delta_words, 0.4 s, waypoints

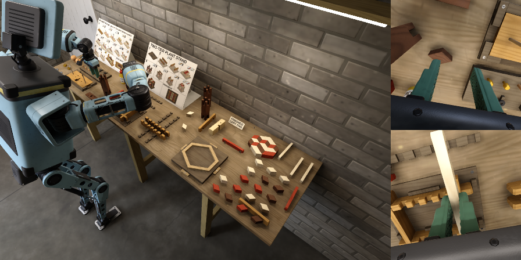R -353 970 1153, 1 100 0, 75 -1 -66, 11. L -670 962 1383, 0 100 0, -76 0 65, 44. Base. Camera 1076, 0 74 67, 100 0 0

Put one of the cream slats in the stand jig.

R left 72 down 9 near 37 tipaway 0 close 11 L up 1 B500500500
